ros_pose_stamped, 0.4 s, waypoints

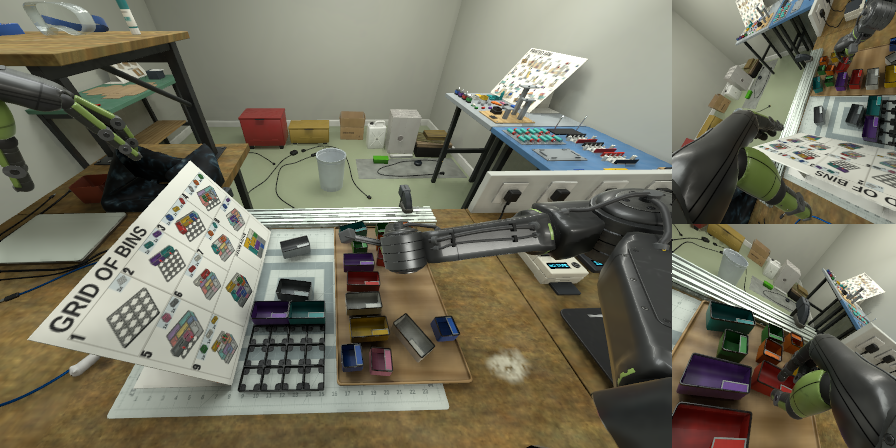R 466 -152 80, 15 -5 -99, 93 -34 15, 4, tips 15 33 124, 16 60 126, 6 44 74, -10 40 66, -21 39 60. L 397 337 386, 0 0 -100, -69 72 0, 96, tips 15 12 123, 21 -106 124, 4 -106 125, -13 -107 122, -28 -104 102. Base. Camera 105 -2 542, 72 -3 -69, -4 -100 0
right_pose: {position: {x: 0.4656, y: -0.1518, z: 0.0802}, orientation: {x: 0.817, y: 0.571, z: 0.046, w: 0.061}}
right_gripper: {position: 0.0037}
right_thumb: {thumb_x: 0.0147, thumb_y: 0.0332, thumb_z: 0.1242}
right_index: {index_x: 0.0155, index_y: 0.0601, index_z: 0.1256}
right_middle: {middle_x: 0.0064, middle_y: 0.0436, middle_z: 0.0744}
right_ring: {ring_x: -0.0096, ring_y: 0.0401, ring_z: 0.0657}
right_little: {little_x: -0.0213, little_y: 0.0392, little_z: 0.0595}
left_pose: {position: {x: 0.3971, y: 0.3365, z: 0.3857}, orientation: {x: 0.374, y: -0.928, z: 0.000, w: 0.002}}
left_gripper: {position: 0.0960}
left_thumb: {thumb_x: 0.0151, thumb_y: 0.0120, thumb_z: 0.1231}
left_index: {index_x: 0.0211, index_y: -0.1057, index_z: 0.1242}
left_middle: {middle_x: 0.0040, middle_y: -0.1062, middle_z: 0.1253}
left_ring: {ring_x: -0.0125, ring_y: -0.1069, ring_z: 0.1215}
left_little: {little_x: -0.0281, little_y: -0.1044, little_z: 0.1022}
base: {forward: 0.0000, left: 0.0000, turn_left: 0.000}

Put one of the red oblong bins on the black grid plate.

right_pose: {position: {x: 0.4731, y: -0.1661, z: 0.0782}, orientation: {x: 0.818, y: 0.570, z: 0.046, w: 0.063}}
right_gripper: {position: 0.0040}
right_thumb: {thumb_x: 0.0155, thumb_y: 0.0326, thumb_z: 0.1238}
right_index: {index_x: 0.0153, index_y: 0.0606, index_z: 0.1255}
right_middle: {middle_x: 0.0064, middle_y: 0.0437, middle_z: 0.0745}
right_ring: {ring_x: -0.0097, ring_y: 0.0405, ring_z: 0.0652}
right_little: {little_x: -0.0207, little_y: 0.0395, little_z: 0.0598}
left_pose: {position: {x: 0.3966, y: 0.3367, z: 0.3864}, orientation: {x: 0.375, y: -0.927, z: 0.004, w: 0.000}}
base: {forward: -0.0003, left: -0.0003, turn_left: 0.000}
